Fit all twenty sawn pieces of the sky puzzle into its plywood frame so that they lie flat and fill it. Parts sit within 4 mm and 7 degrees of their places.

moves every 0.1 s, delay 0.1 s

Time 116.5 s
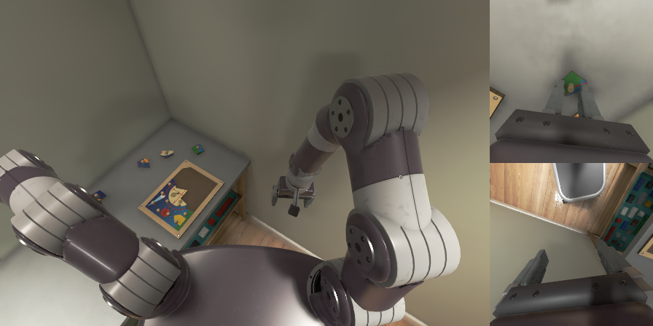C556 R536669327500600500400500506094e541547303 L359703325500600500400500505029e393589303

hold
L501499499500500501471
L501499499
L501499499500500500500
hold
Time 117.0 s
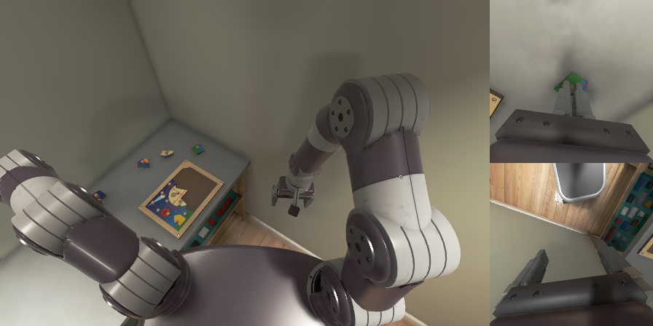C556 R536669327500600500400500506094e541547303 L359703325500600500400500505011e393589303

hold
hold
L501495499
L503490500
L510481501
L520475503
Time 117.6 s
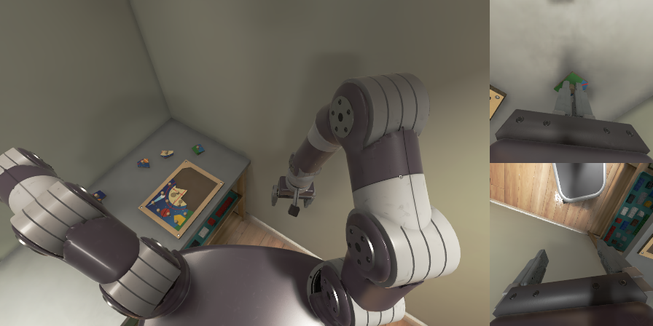C556 R536669327500600500400500506094e541547303 L360701325500600500400500505011e394587303

L536477506500499500500
L552482508500498499500
L562487509500498499500
L568490510500498499500
L570494511500498499500
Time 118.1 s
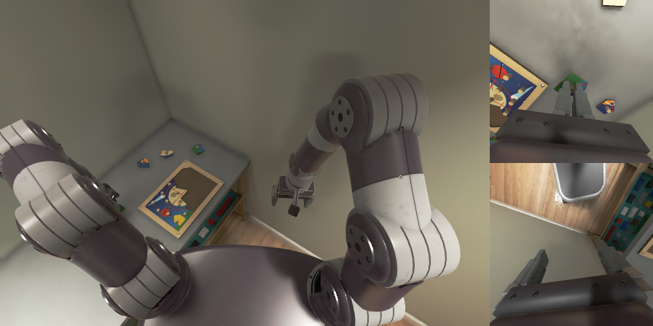C556 R536669327500600500400500506094e540547303 L388691330499600500400499502011e410571308

L571496511500498499500
L571500510
L570503510500498498500
L569505511
L566507510500498499500
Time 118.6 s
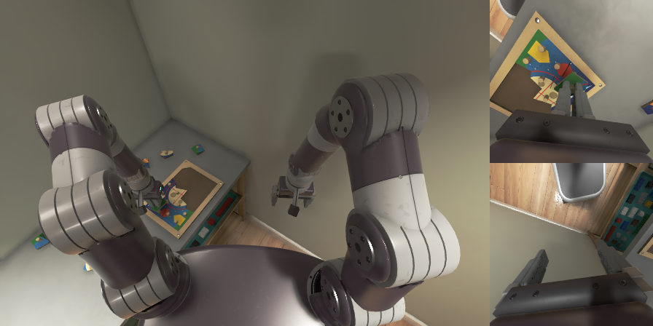C556 R536669327500600500400500506094e540547303 L424691337499600500400499498011e433567318

L560507509
L552507507501499499500
L538509505501499498500
L525511503
L513510501500499499500
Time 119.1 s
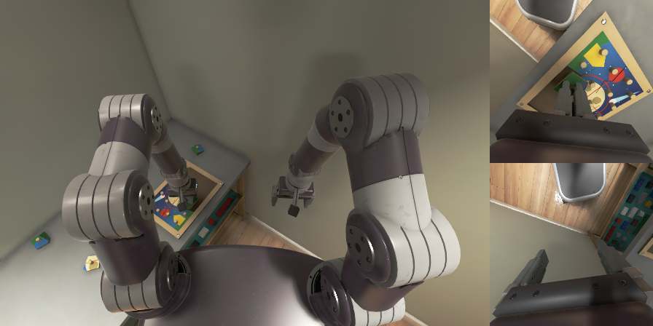C556 R535669326500600500400500506094e540546303 L447696340499600500400499496011e448570323

L505507500
hold
L501500499
hold
hold
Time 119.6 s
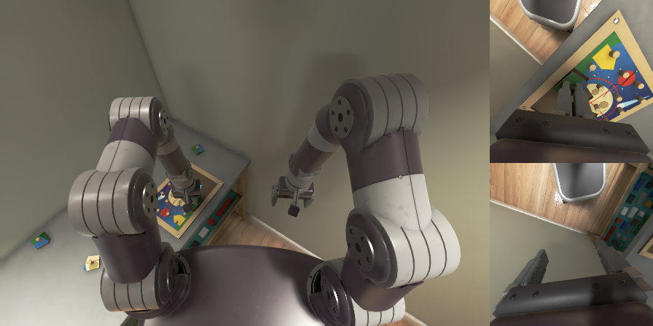C556 R536669326500600500400500506094e540546303 L449698341500600500400500495011e450573325

hold
L500500499
L500501499
L500501499
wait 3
L500500500
L499501500500501500500
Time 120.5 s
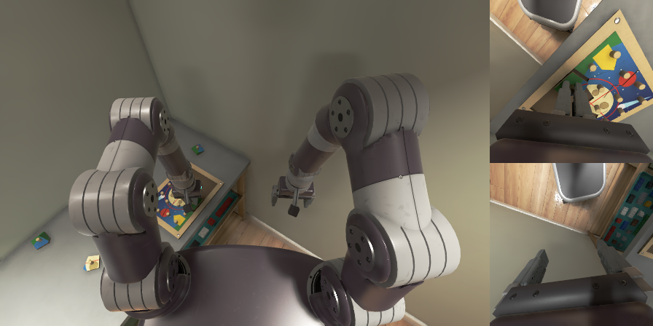C556 R536669326500600500400500506094e540546303 L449699341500600500400500495011e450574325

L499502500
L500502500
L500502499
L500502499
L500502498
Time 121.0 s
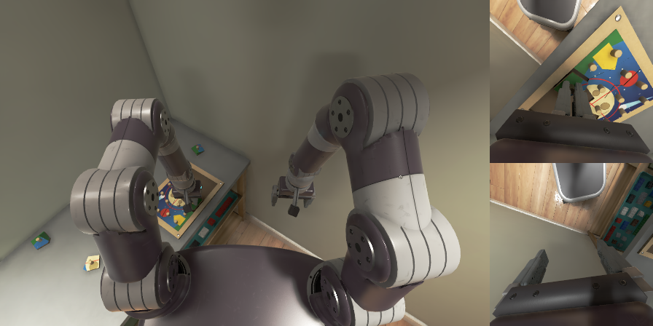C556 R536669326500600500400500506094e540546303 L449700341500600500400500496011e450575325

L500502498
L500502497
L499501497
L499501497
L500502497
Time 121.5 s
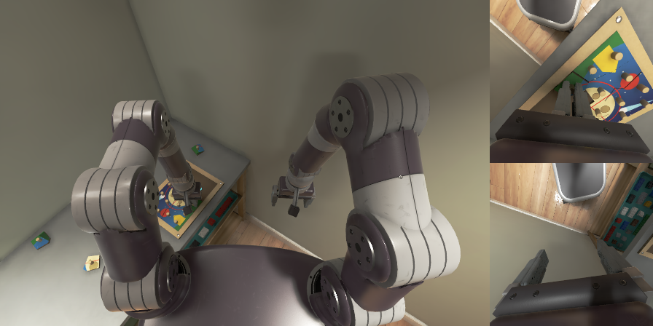C556 R536669326500600500400500506094e540546303 L449702340500600500400500496011e450576326

L500502498
L500502499
hold
hold
hold
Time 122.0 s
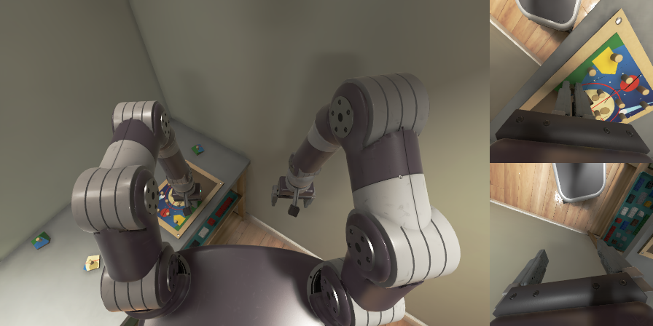C556 R536669327500600500400500506094e540547303 L448702340500600500400500496011e449577326

hold
hold
L500499499500500500514
L500499499500500500510
hold
hold
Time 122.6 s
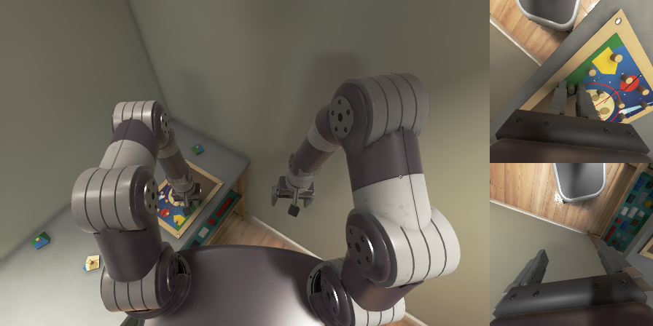C556 R536669326500600500400500506094e540546303 L449702340500600500400500496021e450577326

L500498499
L500496499
L499491499
L497483497
L489481491500500500505
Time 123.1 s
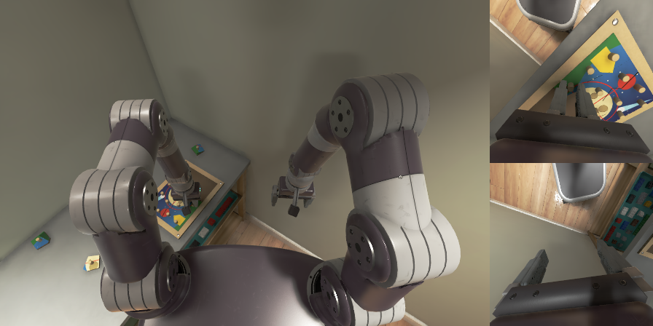C556 R536669326500600500400500506094e540546303 L448698339500600500400500496021e449573324

L479486485
L467491478500500500509
L455493471500501500500
L448492466500501500511
L446492464
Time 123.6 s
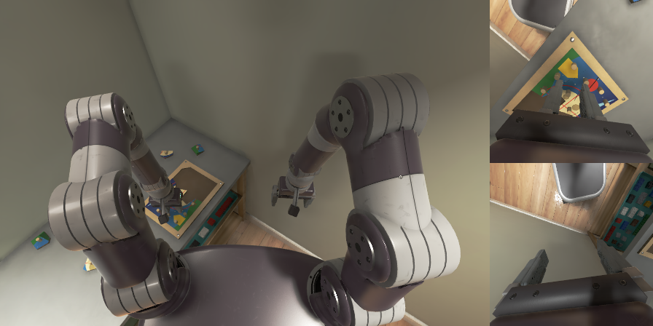C556 R536669326500600500400500506094e540546303 L429693327500600501400500497045e432567318

L445493464499500500512
L444495465499501500500
L443497465
L443500464
L448502467
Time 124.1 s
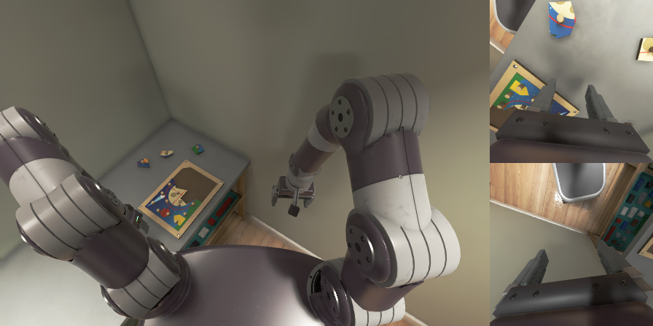C556 R536669327500600500400500506094e540547303 L403692309501600501400501498057e409565306

L456502473
L462501477499501501500
L465500480
L470501483
L475500486
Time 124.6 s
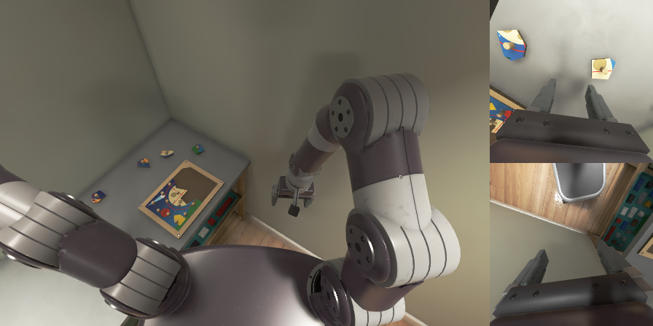C556 R536669327500600500400500506094e541547303 L381695295500600500400500499057e390568291

L477499487
L477500488
L478503488
L481506488501501500500
L488507491
